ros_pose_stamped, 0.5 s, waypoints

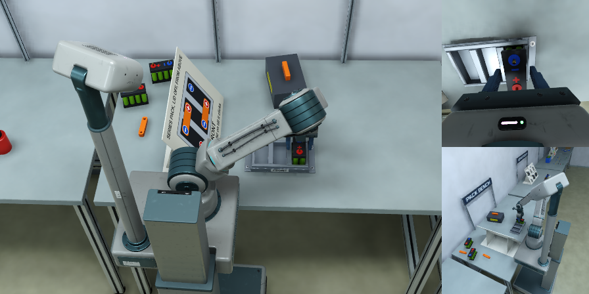R 359 -317 74, 0 0 -100, 3 -100 0, 62. Base. Camera -894 -258 1660, 61 10 -79, 10 -99 -5
pose: {position: {x: 0.3591, y: -0.3168, z: 0.0738}, orientation: {x: 1.000, y: 0.017, z: 0.002, w: 0.001}}
gripper: {position: 0.0617}
base: {forward: 0.0000, left: 0.0000, turn_left: 0.000}

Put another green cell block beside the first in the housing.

pose: {position: {x: 0.3604, y: -0.3120, z: 0.1303}, orientation: {x: 1.000, y: 0.013, z: -0.001, w: -0.002}}
gripper: {position: 0.0648}
